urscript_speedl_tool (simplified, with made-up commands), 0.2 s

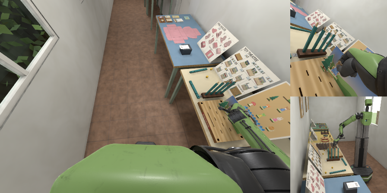R 605 657 268, 22 96 15, 75 -27 60, 0, tips 20 59 116, 21 72 127, 4 65 128, -9 33 67. Base. Camera 1612, 0 86 51, 100 0 0

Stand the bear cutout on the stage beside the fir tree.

speedl(in_tool([-0.087, 0.022, 0.057, 0.09, -0.15, 0.50]), a=5)
rq_move(255)
set_thumb([0.000, 0.000, 0.000])
set_index([0.000, 0.000, 0.000])
set_middle([0.000, 0.000, 0.000])
set_ring([0.000, 0.000, 0.000])
set_base([0.000, 0.000, 0.00])
